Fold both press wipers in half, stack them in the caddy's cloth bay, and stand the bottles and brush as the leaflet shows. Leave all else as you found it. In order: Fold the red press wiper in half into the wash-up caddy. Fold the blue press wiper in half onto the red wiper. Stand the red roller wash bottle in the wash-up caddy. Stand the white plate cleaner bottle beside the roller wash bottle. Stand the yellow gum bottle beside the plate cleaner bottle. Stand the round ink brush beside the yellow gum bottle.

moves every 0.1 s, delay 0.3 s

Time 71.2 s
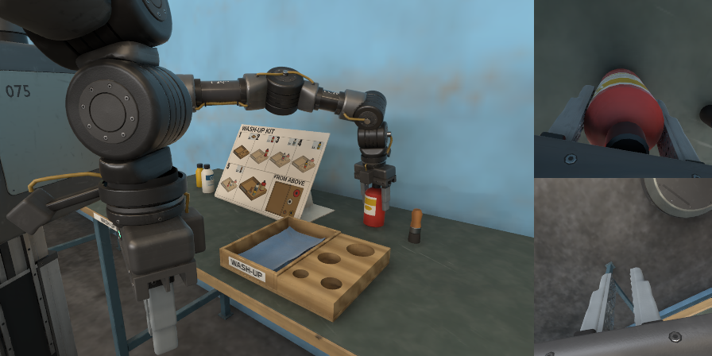C516 R474560313500600500450500587017e451469261 L580588475514599509557500418059e510504470

L498477496
L496473492
L494472487
L490476479
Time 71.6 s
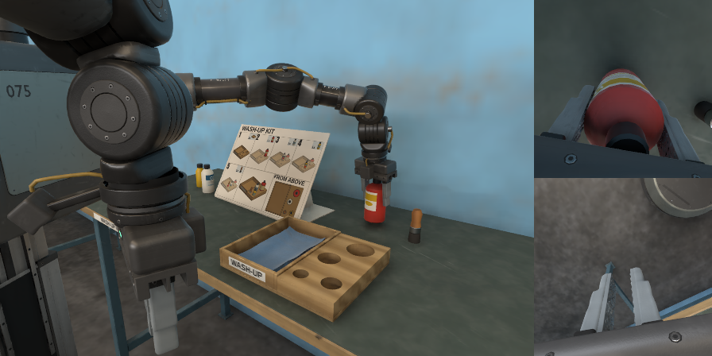C516 R474560313500600500450500587017e451469261 L580583475514599509557500418059e510501470

L487483472
L485489467
L485491467
L484493467500500500500
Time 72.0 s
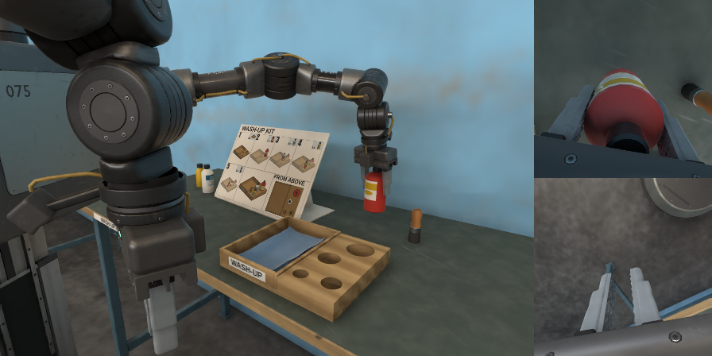C516 R474560313500600500450500587017e451469261 L577574468514599509557500418059e509494473

L484494467e499487495
L484496466e499487492
L484498466e501490490
L485499466e502491488
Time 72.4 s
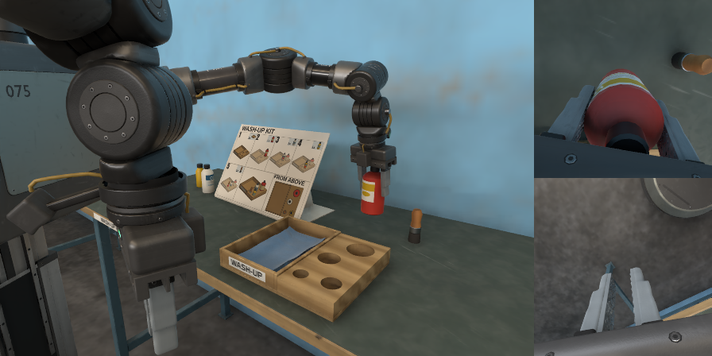C516 R474560313500600500450500587017e451469261 L571571455514599509557500418059e508490474

L485500466e502491486
L484501466e502494485
L484500465
L484500466
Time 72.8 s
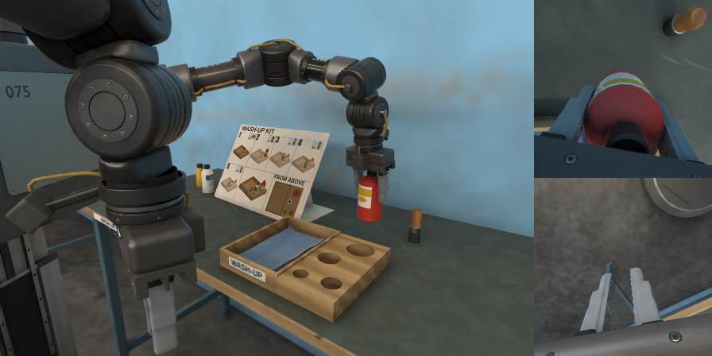C516 R474560313500600500450500587017e450469261 L565570442514599510557500418059e508486470

L484501466
L485502467e502494479
L486502468e502491478
L489505476e502496483
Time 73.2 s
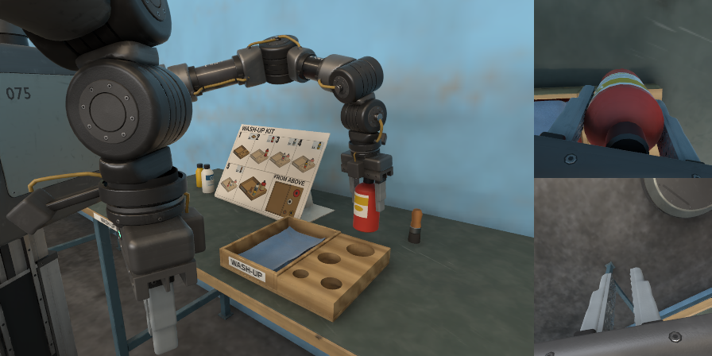C516 R474560313500600500450500587017e450469261 L558571427514599510557500418059e509484463

L492508485
L495510493
L498508497
L499507499
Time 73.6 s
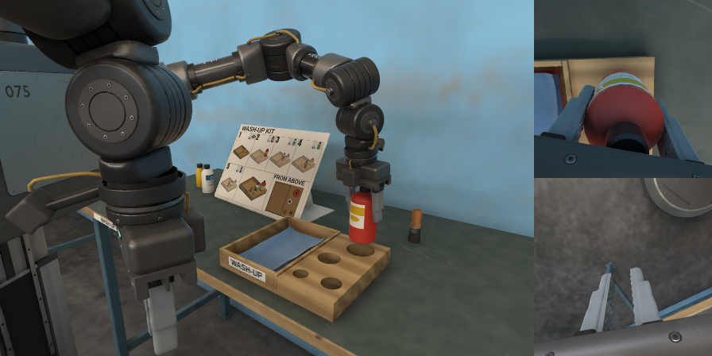C516 R474560313500600500450500587017e451469261 L554573417514599510557500418059e510483456

L499505499
hold
hold
hold
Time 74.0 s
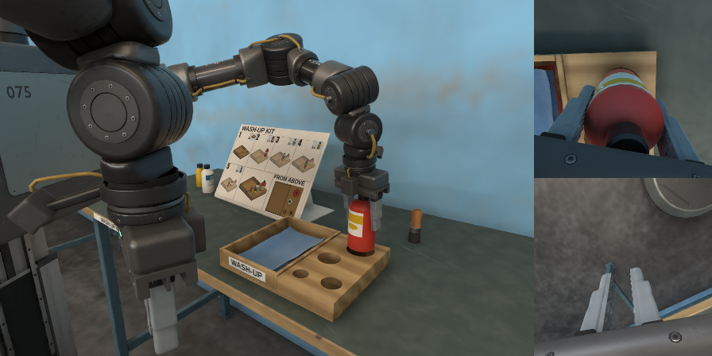C516 R474560313500600500450500587017e450469261 L553576416514599509557500418059e510485456

L500500501
L500502501
L500504500
L499504500
L499503500
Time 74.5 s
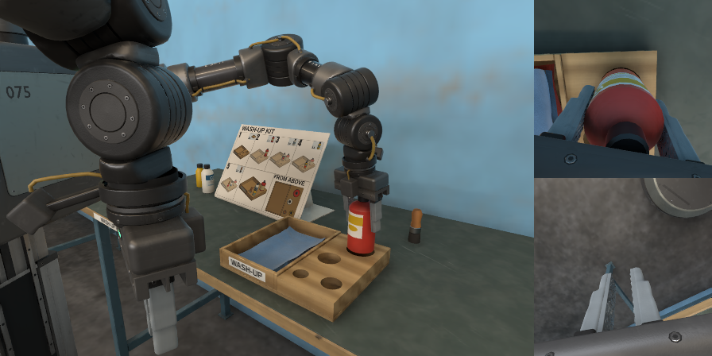C516 R474560313500600500450500587017e450469261 L553577416514599509557500418059e511485455

L500503500
L500503500
L500503500
hold
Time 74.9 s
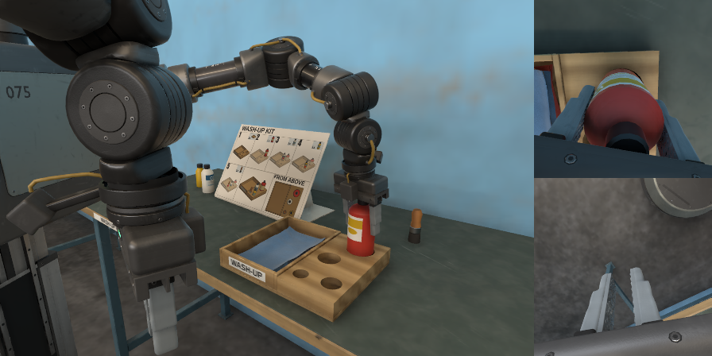C516 R474560313500600500450500587017e450469261 L553579416514599509557500418059e511487455

L499500500
hold
hold
hold
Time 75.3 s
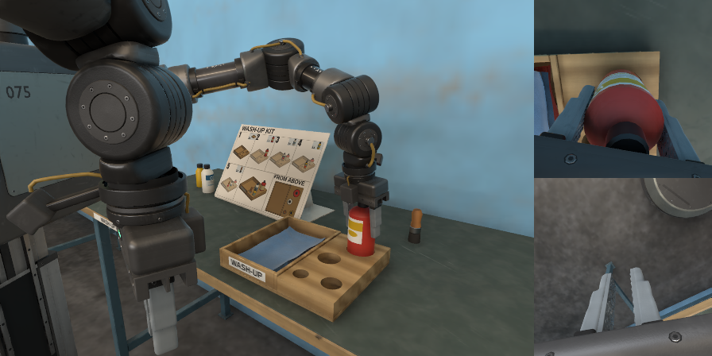C516 R474560313500600500450500587017e450469261 L553580416514599509557500418059e511488455

L500502500
L499506500
L499508500
L500508499
L500507499
L500508499
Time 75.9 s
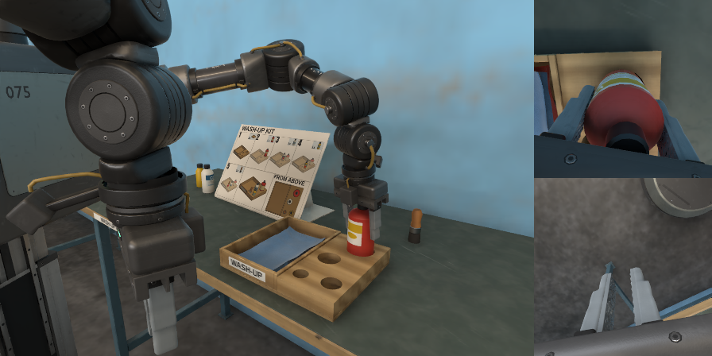C516 R474560313500600500450500587017e450469261 L553582416514599509557500418059e511488455

L499506500
L499504500
L499501500
hold
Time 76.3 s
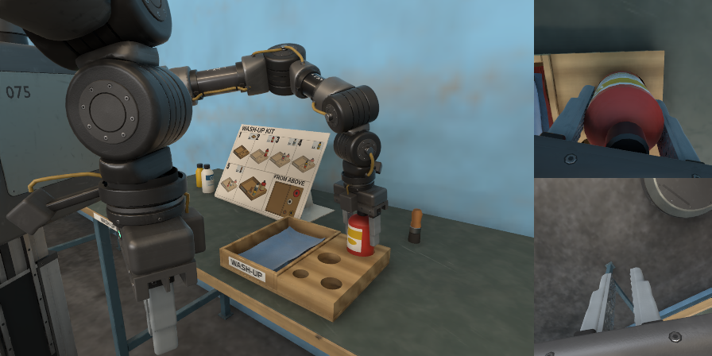C516 R474560313500600500450500587017e450469261 L553586416514599509557500418059e512491455

hold
L500502500500500500517
hold
hold
hold
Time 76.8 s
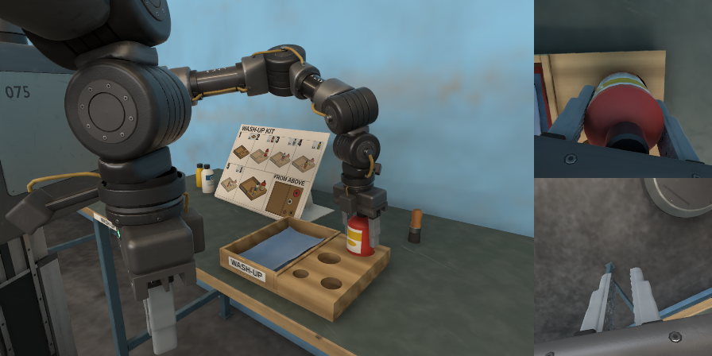C516 R474560313500600500450500587017e450469261 L553586416514599509557500418059e512491455

L499499500
L499495500
L499490499
L498484498
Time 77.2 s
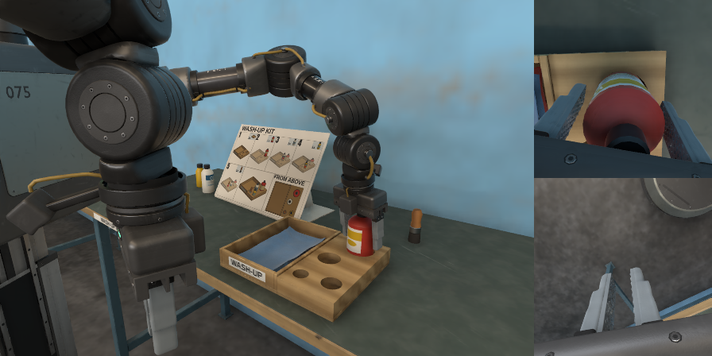C516 R474560313500600500450500587017e450469261 L553587416514599509557500418076e512492455

L497479497
L496473497500498500500
L496468497500496501500
L495466497500492501500e494475496
